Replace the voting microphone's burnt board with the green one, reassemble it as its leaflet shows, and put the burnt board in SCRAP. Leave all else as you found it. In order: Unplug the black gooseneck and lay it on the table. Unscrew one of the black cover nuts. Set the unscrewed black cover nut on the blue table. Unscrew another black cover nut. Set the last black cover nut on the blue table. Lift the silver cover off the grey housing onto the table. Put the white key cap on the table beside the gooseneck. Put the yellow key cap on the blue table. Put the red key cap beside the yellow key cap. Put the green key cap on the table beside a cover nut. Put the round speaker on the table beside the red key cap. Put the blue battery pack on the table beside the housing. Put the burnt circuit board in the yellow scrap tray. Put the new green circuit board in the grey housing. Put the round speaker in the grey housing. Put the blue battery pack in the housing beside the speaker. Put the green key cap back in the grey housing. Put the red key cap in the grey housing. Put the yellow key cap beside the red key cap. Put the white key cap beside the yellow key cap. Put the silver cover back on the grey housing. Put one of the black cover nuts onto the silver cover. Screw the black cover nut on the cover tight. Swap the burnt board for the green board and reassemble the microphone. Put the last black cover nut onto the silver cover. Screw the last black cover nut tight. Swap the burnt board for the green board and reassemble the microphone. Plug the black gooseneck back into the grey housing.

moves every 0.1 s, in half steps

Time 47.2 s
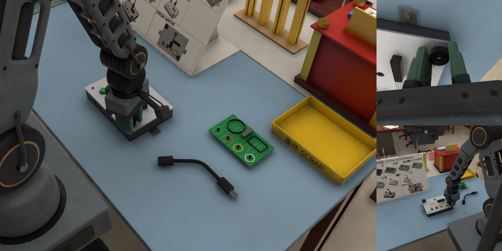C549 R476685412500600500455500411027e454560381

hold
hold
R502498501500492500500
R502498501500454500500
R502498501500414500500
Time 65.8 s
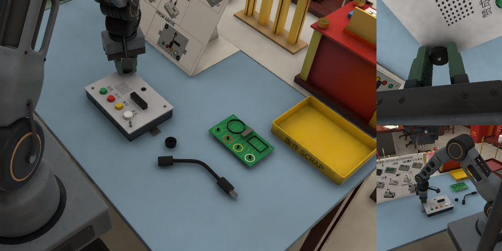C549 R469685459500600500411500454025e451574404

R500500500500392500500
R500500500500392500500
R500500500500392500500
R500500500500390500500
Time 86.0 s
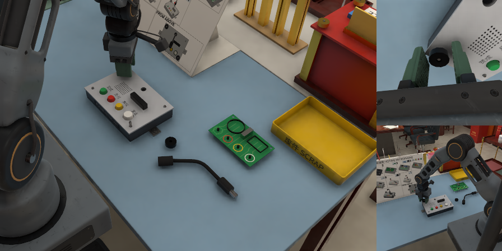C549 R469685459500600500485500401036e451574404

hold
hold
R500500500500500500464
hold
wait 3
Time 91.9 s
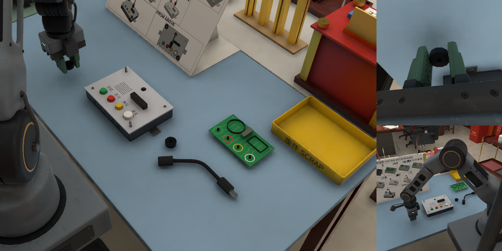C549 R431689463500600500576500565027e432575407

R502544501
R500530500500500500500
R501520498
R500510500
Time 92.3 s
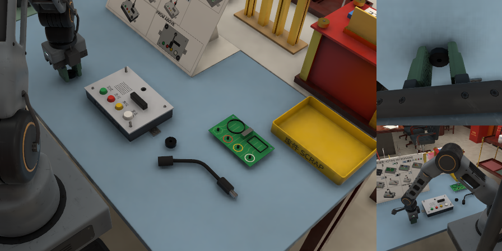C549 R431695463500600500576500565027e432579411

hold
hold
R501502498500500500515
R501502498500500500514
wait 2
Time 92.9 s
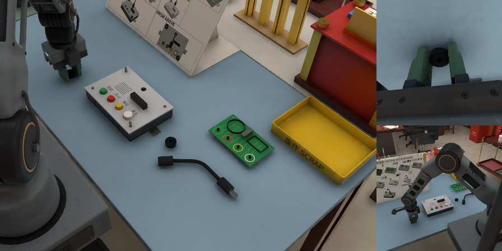C549 R431695463500600500576500565027e432579411

hold
R500502500
hold
hold
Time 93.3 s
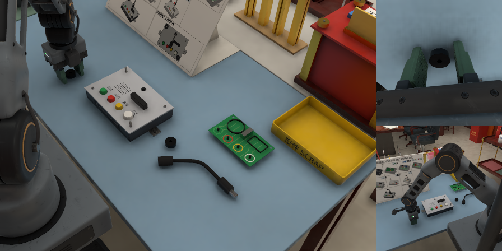C549 R431696463500600500576500565041e432579411

R500488500
R500470500
R500450500
R502432501
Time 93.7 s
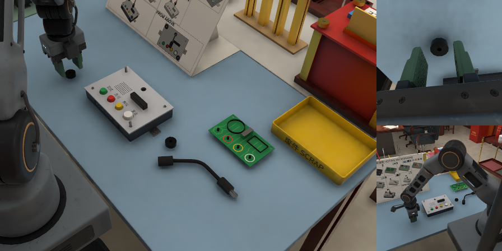C549 R431687463500600500576500565041e432576408

R514430490500500500492
R537442476
R559458463
R576474452
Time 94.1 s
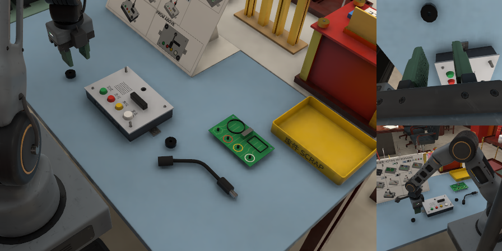C549 R441676457500600500576500565033e436567398

R585486447
R590492444
R590494442
R590498442
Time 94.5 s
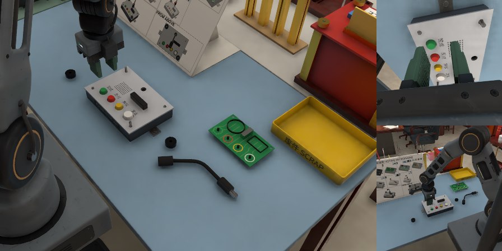C549 R460674444500600500576500565033e444562390

R588504444
R583508446
R568516457
R545524472
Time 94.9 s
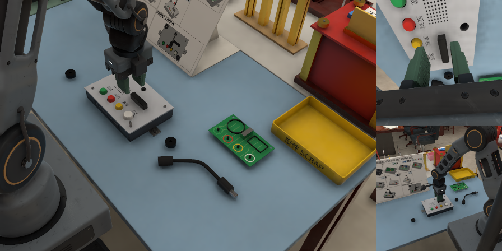C549 R476677434499600501576500565033e451561386

R525522486
hold
hold
R500500500
hold
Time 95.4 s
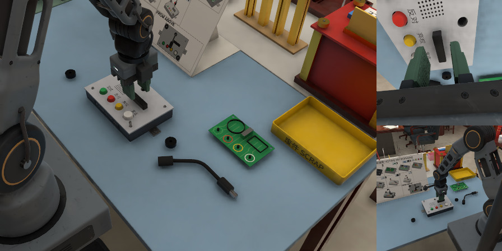C549 R478679433500600500576500565033e453562387

R500508500
R498522499
R500532500
R500534500
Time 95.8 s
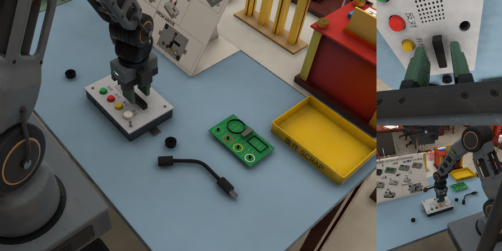C549 R478682433500600500576500565033e455564389

R500526500
R499512502
hold
hold
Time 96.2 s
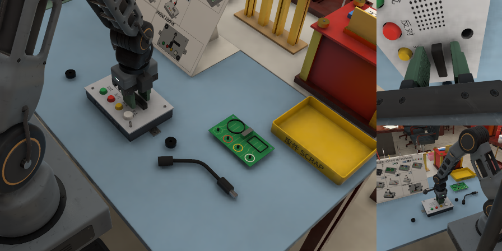C549 R478686433500600500576500565033e456566392

R501500498500500500468
hold
hold
hold
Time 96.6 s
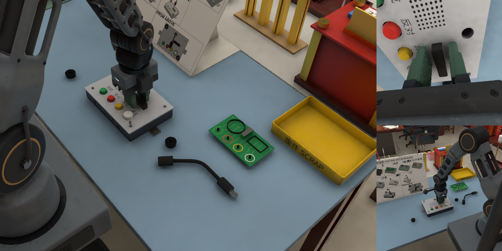C549 R478686433500600500576500565023e456566392

hold
hold
hold
hold
R500492500
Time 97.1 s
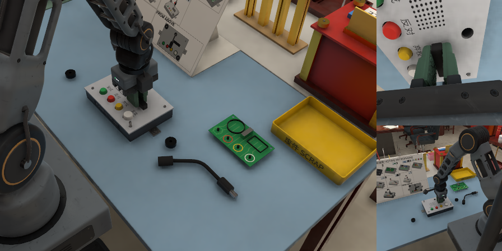C549 R478686433500600500576500565013e456566392

R500480500
R500470500
R498466499
R500474500
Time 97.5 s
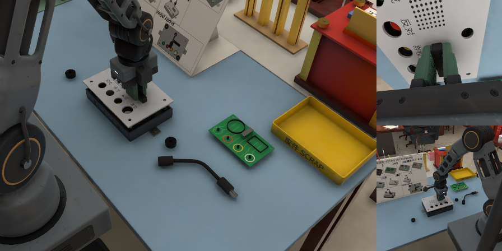C549 R478681433500600500576500565013e454563388

R500488500
hold
hold
R493488512
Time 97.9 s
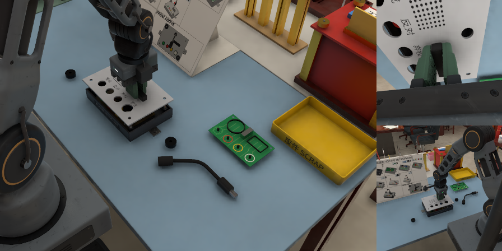C549 R478679433500600500576500565013e453563387

R485476528
R472476551
R460482572
R453490585
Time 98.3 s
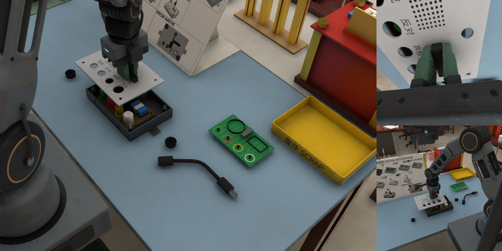C549 R471675446500600500576500565013e450563390

R449496590
R447500593
R447502595
R449506594
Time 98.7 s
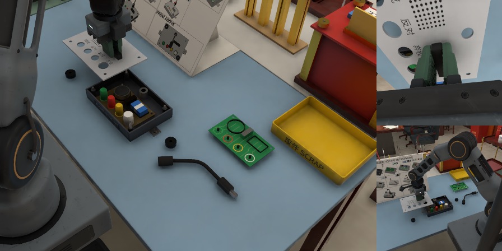C549 R459675466500600499576500565013e445570401

R451510590
R453516585
R459528574
R473550548
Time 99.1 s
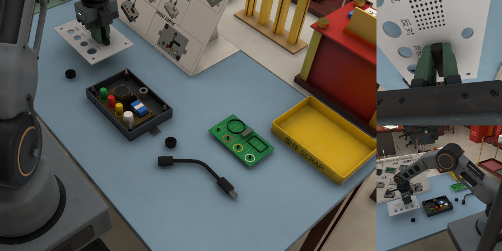C549 R449680484500600499576500565013e441582413

R490566522
R497564507
R502554501
R503538499
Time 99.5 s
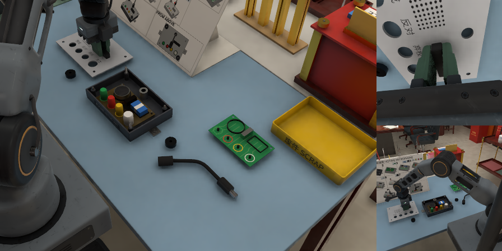C549 R449693485500600500576500565013e441591418

R501522498
R500510500
hold
hold
R501502498
R501502498500500500519
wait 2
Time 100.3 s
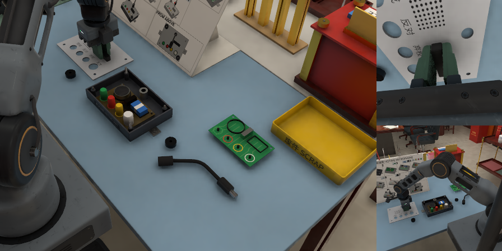C549 R449694485500600500576500565013e441593419

hold
hold
R500500500
hold
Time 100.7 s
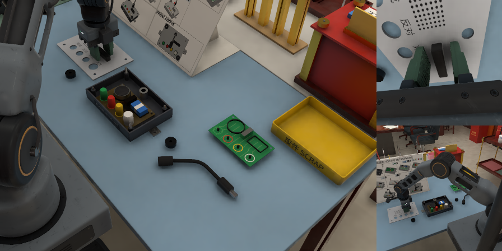C549 R449695485500600500576500565032e441593419

hold
R500496500
R500480500
R501462498
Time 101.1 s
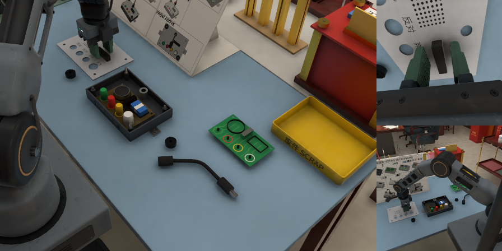C549 R449692485500600500576500565032e441592419

R501442496
R504430491500500500506
R514442463
R526462433
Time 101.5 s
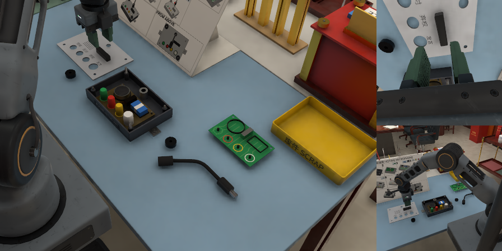C549 R451679479500600500576500565032e441582412

R534478417
R537486409
R537492403
R538494401
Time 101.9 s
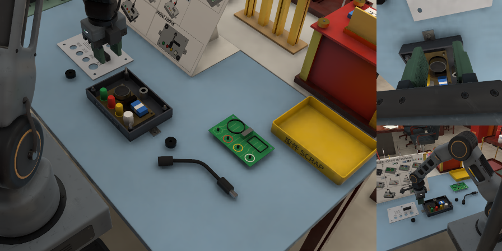C549 R459676459500600501576500565038e444570400

R538498399
R538500399
R538502401
R538504405
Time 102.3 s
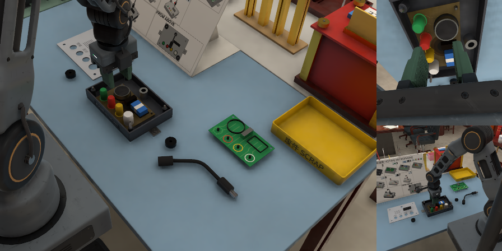C549 R466676440500600501576500565038e447562388

R537508409
R532512416
R523520438
R516524463
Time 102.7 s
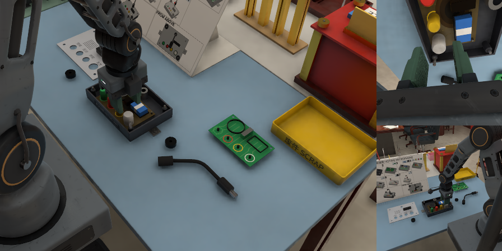C549 R473680421500600501576500565038e450559381

R508516484
R502504494
hold
hold
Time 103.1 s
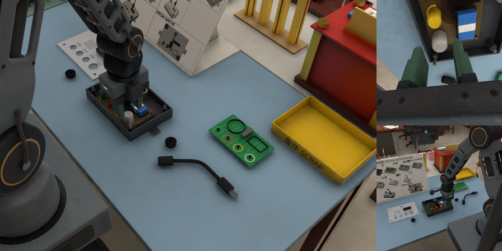C549 R473681420500600500576500565038e451559381

R500514500
R500526500
R502530501
R503526499
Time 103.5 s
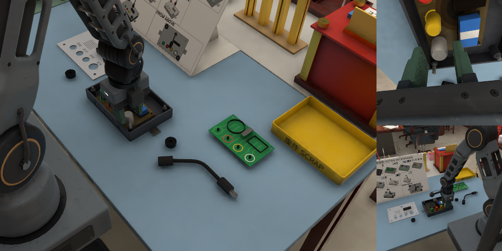C549 R474685420500600500576500565038e453561385

R501516498
hold
hold
R500500500500500500462
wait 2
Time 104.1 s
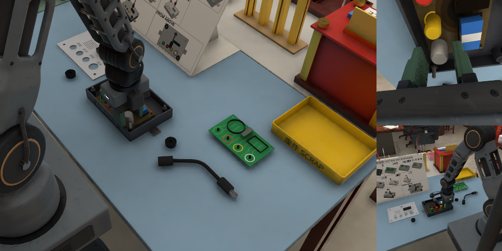C549 R474687420500600500576500565038e454562386

hold
hold
hold
hold
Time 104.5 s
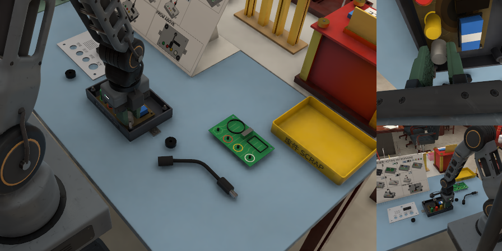C549 R474687420500600500576500565022e454562386

hold
R500498500
R500488500
R500476500
R500470500
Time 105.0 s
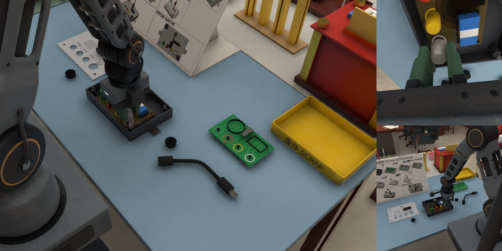C549 R474684420500600500576500565022e453561384

R500472500
R500482500
hold
hold
hold
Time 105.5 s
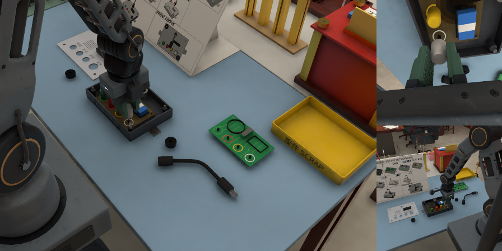C549 R474681420500600500576500565022e452559381

R501482498
R505464491
R519462462
R534472432
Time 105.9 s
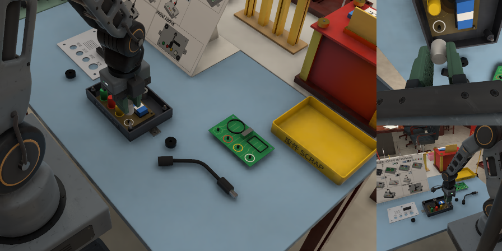C549 R475676418500600500576500565022e449556375

R543492416
R540514417498500499500
R528544444
R514566473
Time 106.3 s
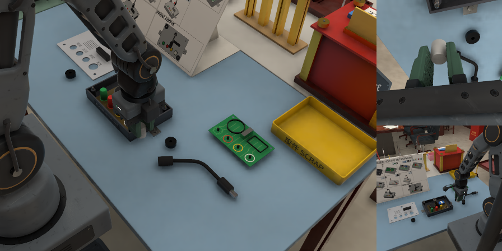C549 R483678400500600500576500565022e453555370

R504568491
R501554498
R500536500
R500524500
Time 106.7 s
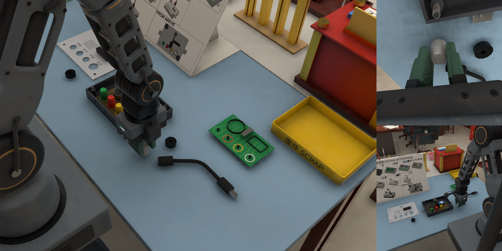C549 R484690399500600500576500565022e462561378

R500512500
hold
hold
R500504500500500500516
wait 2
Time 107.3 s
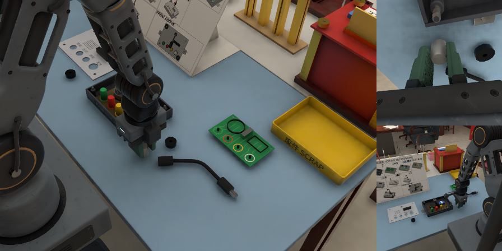C549 R484691399500600500576500565022e463562379

hold
hold
hold
hold
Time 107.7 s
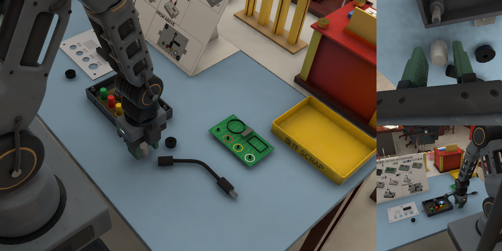C549 R484692399500600500576500565038e463562379

hold
R500492500
R500476500
R499458502
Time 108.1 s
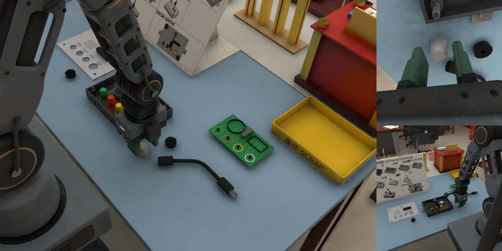C549 R484688399500600500576500565038e462561378

R495442507
R484444524500500500494
R471458549
R460476571
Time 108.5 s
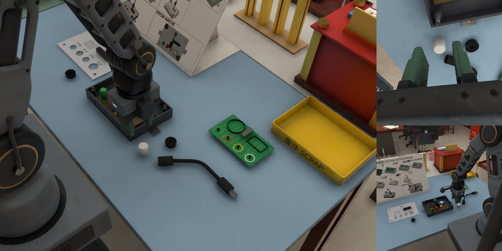C549 R479677407501600500576500565033e452556372

R452488580500500500504
R452500580501500503514
R456510575501500503500
R465518559
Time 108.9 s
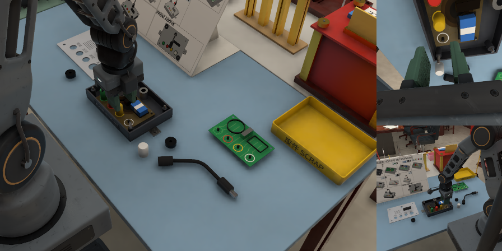C549 R470678423500600499576500565032e449558380

R477524538
R489522517502500501503
R497512507502500501493
R499502502500500500500
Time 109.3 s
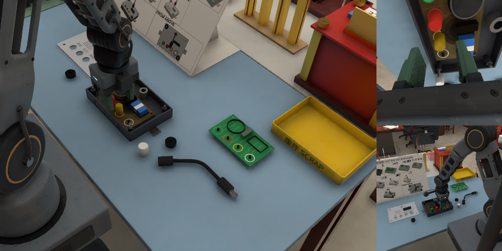C549 R467681427500600500576500565044e449560385

R500500500
hold
hold
hold
R500512500
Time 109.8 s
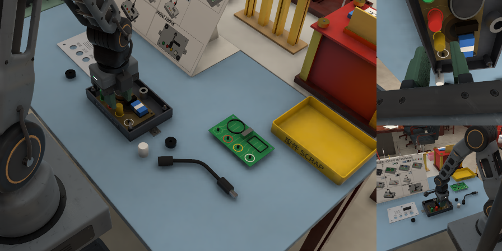C549 R467681427500600500576500565032e449560385

R502524501
R502530501
R501528498
R500516500
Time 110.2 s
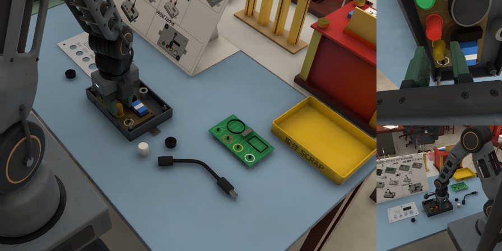C549 R467687427500600499576500565032e451563390

R500504500
hold
R500500500502500501468
R500500500
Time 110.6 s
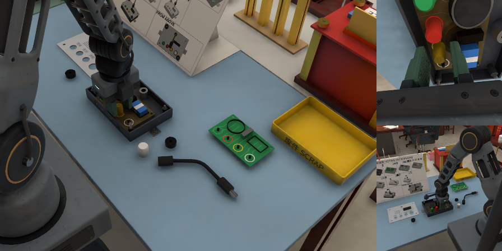C549 R467688427500600500576500565032e451564390

R500500500500500500500
hold
hold
hold
R500498500
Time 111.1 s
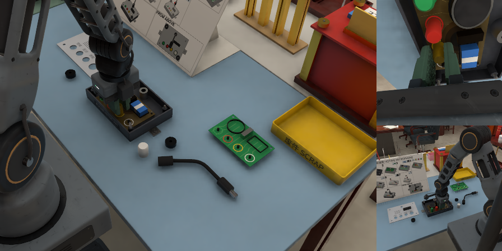C549 R467688427500600500576500565016e451564390

R501488498
R501476498
R500470500
R500472500
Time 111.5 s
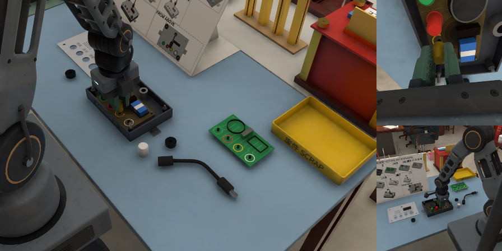C549 R467683427500600500576500565016e450561387

R500482500
hold
hold
hold
